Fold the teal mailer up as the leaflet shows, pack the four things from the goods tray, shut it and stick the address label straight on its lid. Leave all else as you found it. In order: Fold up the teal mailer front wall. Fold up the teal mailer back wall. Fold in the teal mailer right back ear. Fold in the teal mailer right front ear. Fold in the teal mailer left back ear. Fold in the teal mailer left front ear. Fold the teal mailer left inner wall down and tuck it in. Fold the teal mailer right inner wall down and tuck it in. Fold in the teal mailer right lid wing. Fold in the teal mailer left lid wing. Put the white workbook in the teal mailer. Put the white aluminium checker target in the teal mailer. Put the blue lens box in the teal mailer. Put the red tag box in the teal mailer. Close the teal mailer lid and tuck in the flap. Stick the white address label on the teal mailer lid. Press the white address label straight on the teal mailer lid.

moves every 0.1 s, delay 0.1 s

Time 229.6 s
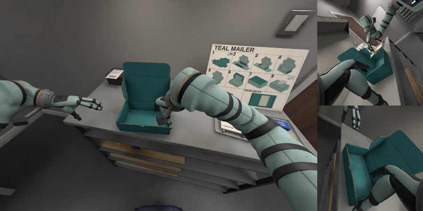C545 R504579312503600495447505585081t513489603i517589604m503590605e578571292 L429581319537592511411539476080t513510603i518410604m503410605e372575246 E500531

R538493499499486500500e527514485
R543493499499486500500
R545494500500486499500e527511481
R545495500500486499500
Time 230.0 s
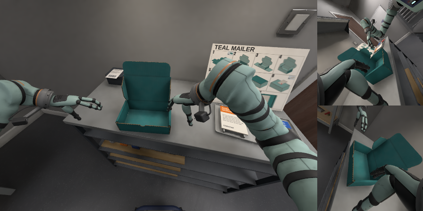C545 R520576311504600495429506570081t513489603i517589604m503590605e591576285 L429580318537592511411539476080t513510603i518410604m503410605e372575245 E500531

R545496500499486500500e524509479
R545497500499488500500
R546499501500491500500e520508479
R546500503501493501500
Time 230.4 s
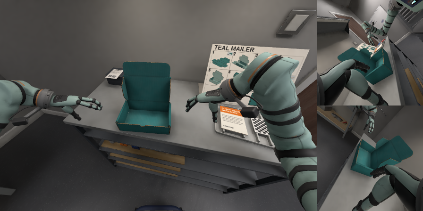C545 R540574312504600496416505554081t513489603i517589604m503590605e602580276 L429581319537592511411539476080t513510603i518410604m503410605e372575246 E500531

R545500504500494501500e515506481
R546500506500495500500
R545501507500494501500
R545501509500494501500
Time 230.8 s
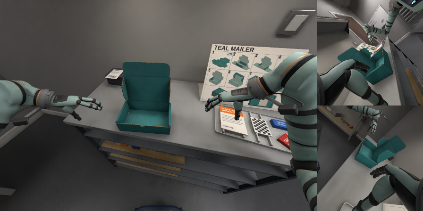C545 R559575314502600498411503545081t513489603i517589604m503590605e610583267 L429581319537592511411539476080t513510603i518410604m503410605e372575246 E500531

R544500510501495501500e516490487
R541500510501495500500
R536500509501496500500
R529500507500497500500
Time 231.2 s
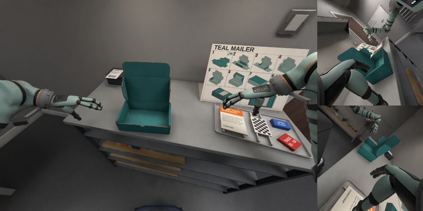C545 R578575318500600499407500537081t513489603i517589604m503590605e616580261 L429581319537592511411539476080t513510603i518410604m503410605e372575246 E500531

R521500505500497500500e505492498
R511500503
hold
hold
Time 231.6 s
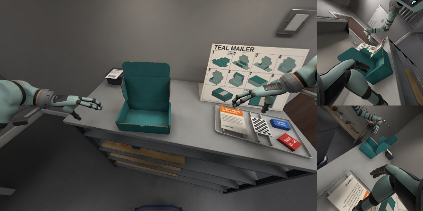C545 R587576321499600499406499533081t513489603i517589604m503590605e618577260 L429581319537592511411539476080t513510603i518410604m503410605e372575246 E500531

hold
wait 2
R499498499
hold
hold
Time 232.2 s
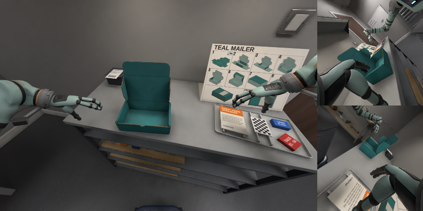C545 R587576321500600499406500533081t513489603i517589604m503590605e618577260 L429581319537592511411539476080t513510603i518410604m503410605e372575246 E500531

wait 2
Ri500502500
Rt500495498i500507497m500504498
Rt500487493i500514492m500511494
Rt498483490i500518488m500516490
Rt499485489i500516488m500516488
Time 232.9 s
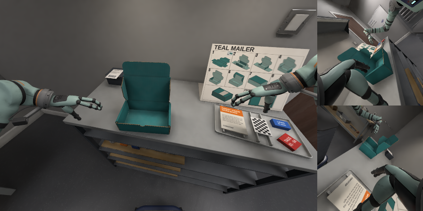C545 R587576321500600499406500533081t513481600i517597601m503597602e618577260 L429581319537592511411539476080t513510603i518410604m503410605e372575246 E500531

Rt501491492i501512490
Rt501496495i501507493
Ri500502497
hold
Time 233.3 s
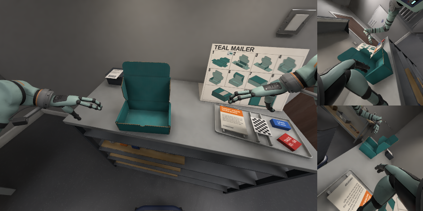C545 R587576321500600499406500533081t513469590i518611590m503610591e618577260 L429581319537592511411539476080t513510603i518410604m503410605e372575246 E500531

R500501501t500504504i500493505m501495504
R500506503t500503502i500496503m501498501
R501511505t500501501m500498501
R501515506t500501501i500499501m500499500
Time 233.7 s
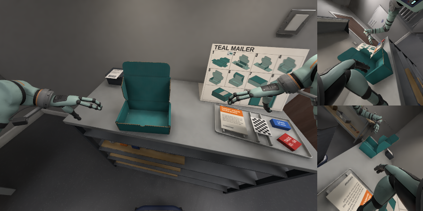C545 R587578322500600499406500533081t513472592i518607593m504607593e618578260 L429581319537592511411539476080t513510603i518410604m503410605e372575246 E500531

R501517507t500505503i500495503m500497502
R501519506t500502502i500498501m500498502
R501519505t500503502i500497502m500499501
R500519504t500499500i500501500m500500501e488516503
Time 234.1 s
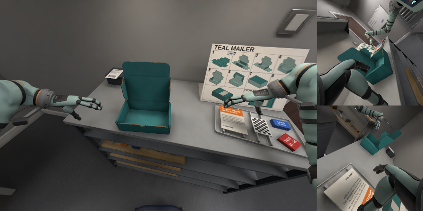C545 R588587326499600499406500533081t513475594i518603595m504605595e614583261 L429581319537592511411539476080t513510603i518410604m503410605e372575246 E500531

R500519503t500501501i500499501m500499501
R500519502t500499499i500501499m500500501
R500518500t500499499
R500517500
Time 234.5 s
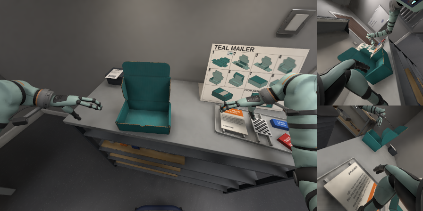C545 R588596327499600499406500533081t513475594i518603595m504605596e610589261 L429581318537592511411539476080t513510603i518410604m503410605e372575245 E500531

R500514500e489512501
R500510499
R499506499
hold
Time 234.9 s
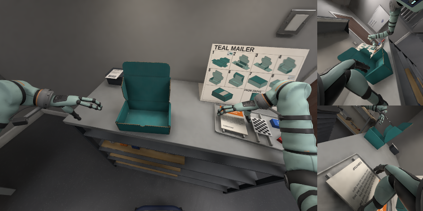C545 R588602328499600499406500533081t513474594i518604594m504605596e607594260 L429581319537592511411539476080t513510603i518410604m503410605e372575246 E500531

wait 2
R501499499t500503503i500497503m500494504
hold
R500499499t500503502i500496503m500494504
Rt500502502i500494504m500494504
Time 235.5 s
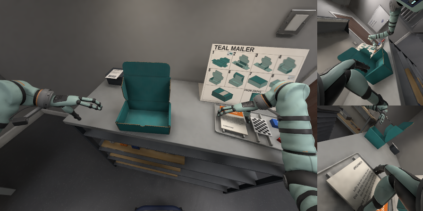C545 R588603328500600499406500533081t513476596i518602596m504601599e606595260 L429581319537592511411539476080t513510603i518410604m503410605e372575246 E500531

Rt500502501i500494503m500494503
Rt500503501i500495503m500494503
Rt500503501i500495503m500494503
Rt500501501m500499500
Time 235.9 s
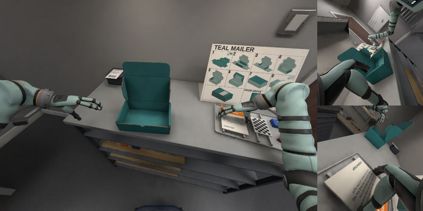C545 R588603328500600499406500533081t513479598i518596600m504595602e606595260 L429581319537592511411539476080t513510603i518410604m503410605e372575246 E500531

Rt500505502i500498500m500498500
Rt500511504i500494501m500495500
Rt500517506i500490503m500492502
hold
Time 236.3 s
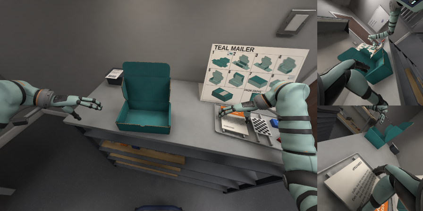C545 R588603328500600499406500533081t513481599i518595600m504595603e606595260 L429581319537592511411539476080t513510603i518410604m503410605e372575246 E500531

Rt500517505i500488504m500490502
R500496499i500489504m500491502
R500493498
R500489497
R499486497
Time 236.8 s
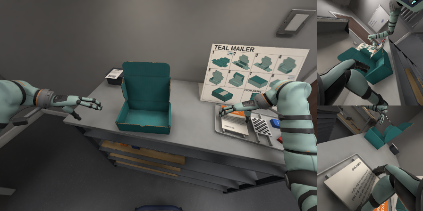C545 R588601327500600499406500533081t514482599i518595601m503595603e607594260 L429581319537592511411539476080t513510603i518410604m503410605e372575245 E500531

R499485498
R499486498
R499486497t498515505m500490502
R499487497
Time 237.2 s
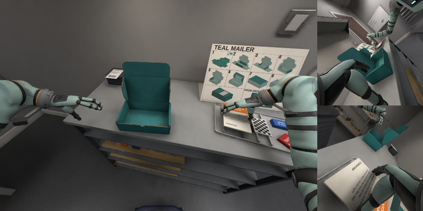C545 R587595327500600499406500533081t514482599i518595601m503595603e610590260 L429581319537592511411539476080t513510603i518410604m503410605e372575246 E500531

R499489497
R499492498
R500495499
Rt500518505m500492501
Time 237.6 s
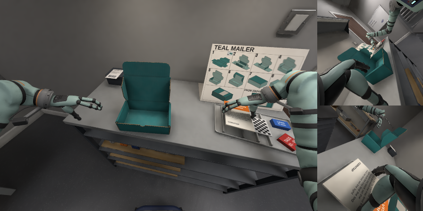C545 R587592326500600499406500533081t512481599i518594601m503593604e612588261 L429581319537592511411539476080t513510603i518410604m503410605e372575246 E500531

hold
hold
R495495497500503500500e496503502
R490491495500506500500t501516505i499489503
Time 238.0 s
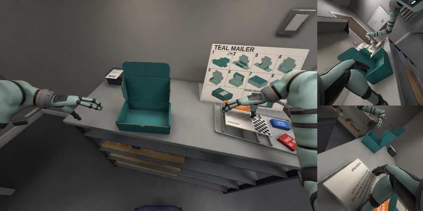C545 R586591326500600499406500534081t512482599i518594601m503594603e612587261 L429581319537592511411539476080t513510603i518410604m503410605e372575246 E500531

R485488493500509500500
R481487493500511501500
R480488493500512501500
R479490492500513500500
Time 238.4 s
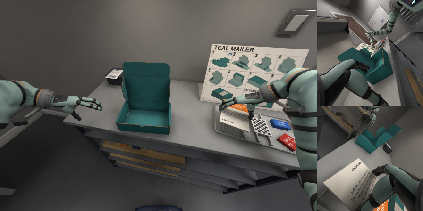C545 R579587324499600499412500547081t513481599i517594601m503594603e612588260 L429581319537592511411539476080t513510603i518410604m503410605e372575246 E500531

R478491492500512500500e497504501
R477493492500512501500
R475494491500512501500
R473495490500512500500
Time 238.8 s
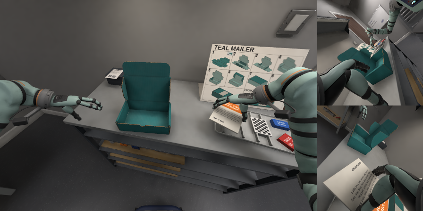C545 R569584321499600499423500564081t514481599i517594601m503594603e612589259 L429581319537592511411539476080t513510603i518410604m503410605e372575246 E500531

R473495489500512500500t499516504i500490503e497500505
R472495489500512501500
R471495490501512501500
R470496490500512500500t498515504m501490502
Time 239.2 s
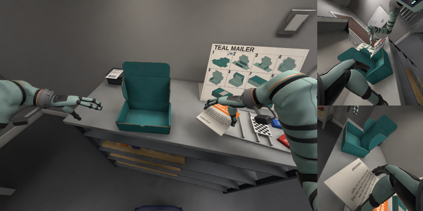C545 R557583316500600500436500577081t514482599i517595601m503594603e611587261 L429581319537592511411539476080t513510603i518410604m503410605e372575246 E500531

R469496490500512501500e494489516
R469496491500512501500
R469497492500512501500e489485522
R469497493500512501500
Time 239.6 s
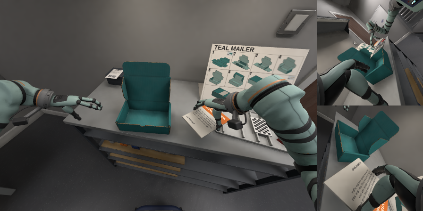C545 R543582313500600500452500588081t513482599i518595601m504595603e610581268 L429581319537592511411539476080t513510603i518410604m503410605e372575246 E500531

R468497495500512500500
R468497496500512500500e478480527
R467497497500511501500
R466497499500511501500
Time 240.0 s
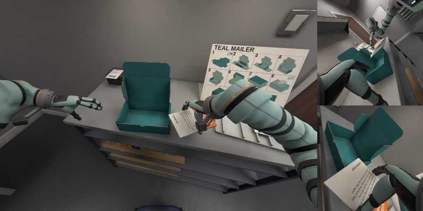C545 R529582311500600500470500595081t513482599i518595601m504595603e603572280 L429581319537592511411539476080t513510603i518410604m503410605e372575246 E500531

R466498500500511501500
R467498500500511501500e466482523
R467498500500511501500
R467498501500510501500t499513504i499488504m500489502
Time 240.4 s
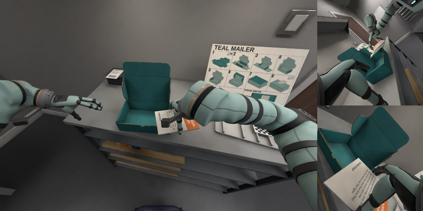C545 R513581311500600500487500599081t513482599i518595601m504595603e589561291 L429581318537592511411539476080t513510603i518410604m503410605e372575245 E500531

R467497502501509501500
R467498503501508501500e464478510
R468499507500506501500
R470499513500505501500
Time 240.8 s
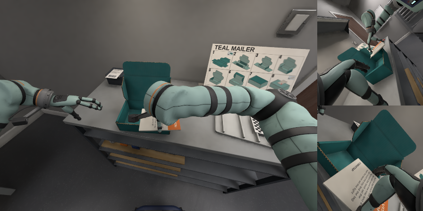C545 R498582313500600501500499600081t513481599i517594601m504594603e573550297 L429581318537592511411539476080t513510603i518410604m503410605e372575246 E500531

R474500518500505501500
R478501521500505501500
R485503523e481517500
R492505523
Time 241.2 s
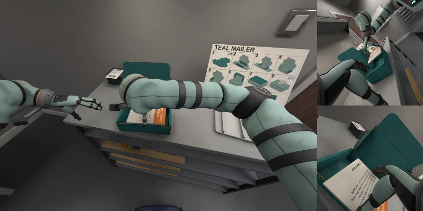C545 R487583322500600500508500600081t513481599i517594601m504594603e560549299 L429581318537592511411539476080t513510603i518410604m503410605e372575245 E500531

R497505520501500501500
R500503514
R501501507
hold
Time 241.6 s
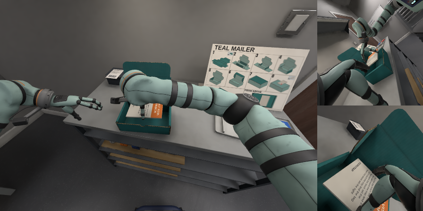C545 R485585330500600500508500600081t513481599i517594601m504594603e556554298 L429581318537592511411539476080t513510603i518410604m503410605e372575245 E500531

hold
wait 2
R502498499
hold
R502498499
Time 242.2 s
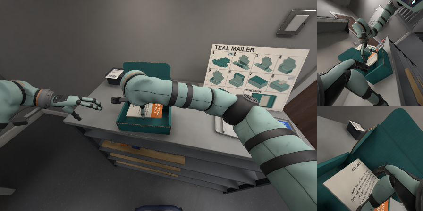C545 R485585330499600501508500600081t513481599i517594601m504594603e556555298 L429581318537592511411539476080t513510603i518410604m503410605e372575245 E500531

hold
Rt501514504i500489503m500490502
hold
R501499498
R501502498
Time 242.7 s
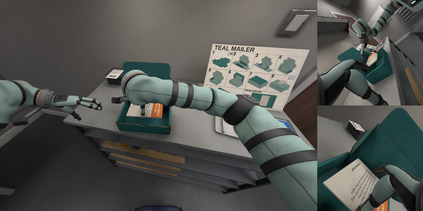C545 R485585330499600500508500600081t514481599i518594601m504594604e556555298 L429581318537592511411539476080t513510603i518410604m503410605e372575245 E500531

R501506499
R502509499t498513504
R502511499
R501513498
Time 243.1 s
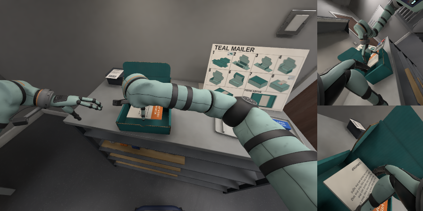C545 R486588330499600500508500600081t514482599i518594601m504594604e557557298 L429581318537592511411539476080t513510603i518410604m503410605e372575245 E500531

R501513498
R501513498e499514498
R501513498
R501512498
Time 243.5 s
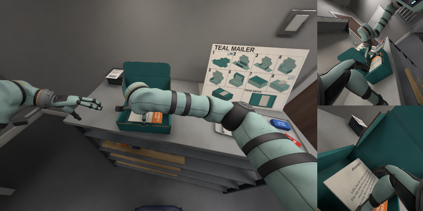C545 R486595330499600500508500600081t514481599i518594601m504594604e557562298 L429581318537592511411539476080t513510603i518410604m503410605e372575245 E500531

R501512498
R501509498
R501506498
hold
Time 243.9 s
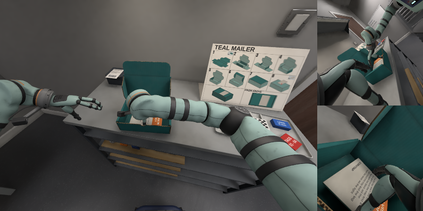C545 R486600329499600500508500600081t514481599i518594601m504593604e557566297 L429581318537592511411539476080t513510603i518410604m503410605e372575245 E500531

Rt497513504
hold
hold
R501499499
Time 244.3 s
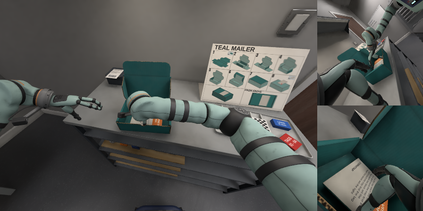C545 R486601329499600500508500600081t513481599i518594601m504593604e557567297 L429581318537592511411539476080t513510603i518410604m503410605e372575245 E500531

R500500499
R500501499
R501501498
R501501498
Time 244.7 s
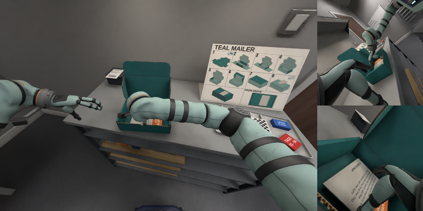C545 R485602329499600500508500600081t512481599i518593601m504594604e557567296 L429581318537592511411539476080t513510603i518410604m503410605e372575245 E500531

R501501499
R501502499t500513504
R501502498
R501501498
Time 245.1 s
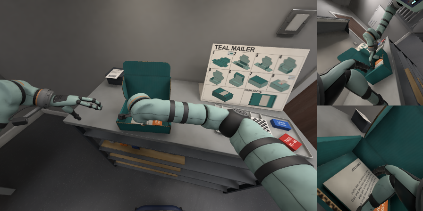C545 R485604329499600501508499600081t512481599i518593601m504594604e557568296 L429581318537592511411539476080t513510603i518410604m503410605e372575245 E500531

R501501499
R501498499
hold
hold
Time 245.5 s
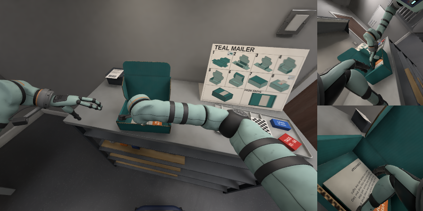C545 R485604329499600501508499600081t513481599i518594601m504594604e557568296 L429581318537592511411539476080t513510603i518410604m503410605e372575246 E500531

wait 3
R501498498t500506502i500495502m500495501
Rt499500500i500500501m500500501
R501498497t500499499i500501499m500501499
R501498497t499498499i500501499m500501499
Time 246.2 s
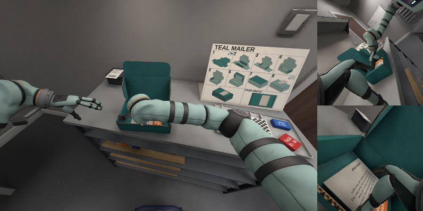C545 R485604329499600501508499600081t513481599i518595601m504595604e557568296 L429581318537592511411539476080t513510603i518410604m503410605e372575245 E500531

Rt500498498i500501498m500502498
R501498498t498497498i500503498m500503498
Rt501495496i500503498m500505497
Rt500494496i500501500m500506497
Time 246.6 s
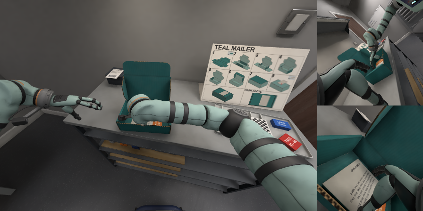C545 R485604328499600501508500600081t512480598i518597599m504595603e557568296 L429581318537592511411539476080t513510603i518410604m503410605e372575245 E500531

Rt501493495m500507496
Rm500508496
Rt501492494i500499500m500509496
R501494499t501491494m499510496
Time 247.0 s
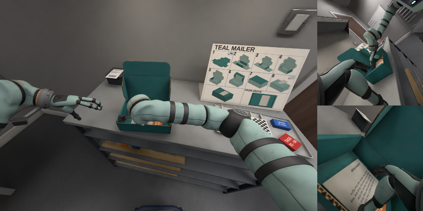C545 R485604328499600500508500600081t512480597i518598599m504594601e557568296 L429581318537592511411539476080t513510603i518410604m503410605e372575245 E500531

R501490499t501495497i500499501m499503499
R501488499t501499500i500497502m499501500
R500487498
R501488498t500501500i500499500m500503498
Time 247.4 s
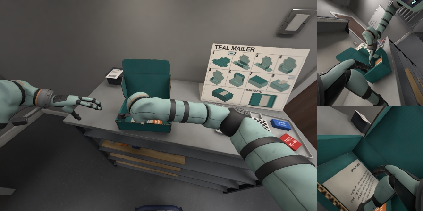C545 R485601328499600500508500600081t512480597i518596600m504595601e557566297 L429581318537592511411539476080t513510603i518410604m503410605e372575245 E500531

R501490499t500499499i500505497m500505497
R501493500
hold
Rt500499500m500502499
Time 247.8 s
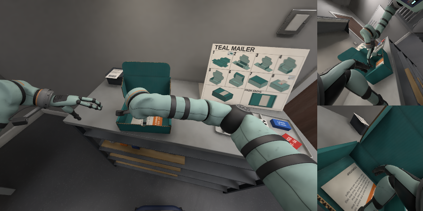C545 R485598328499600500508500600081t513479597i518598598m503599599e557564297 L429581318537592511411539476080t513510603i518410604m503410605e372575245 E500531

Rt501499500m500502500
Rt500501501i500498501m500500501
Rt500507504i500492505m500493505
R501496498t500511506i500489507m500488506
R502487497500498500500t500510505i500489506m500489505
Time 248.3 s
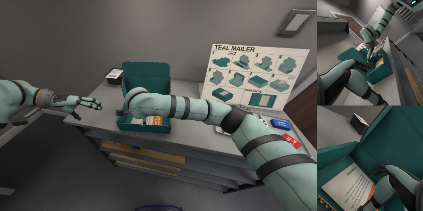C545 R485597329499600500508500600081t513482599i518596601m503596602e557564297 L429581318537592511411539476080t513510603i518410604m503410605e372575245 E500531

R503476495500495500500t500507503i500494503m500495502
R505470491500491500500t500502501i500499501m500501500
R508470487499488500500t500509502i500495501m500498500
R512477484498486500500t500499500i500498500m500498500
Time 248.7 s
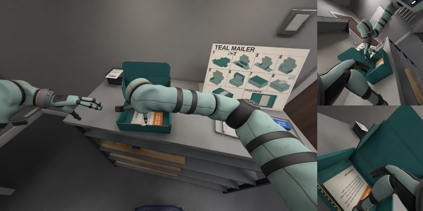C545 R487587326499600500498500600081t513490604i518588605m503589605e559559298 L429581318537592511411539476080t513510603i518410604m503410605e372575245 E500531

R515484482498485499500t500501500i500499500
R518489480498486499500t500498500i500504499e521505497
R521492479497486499500
R524493481497485499500
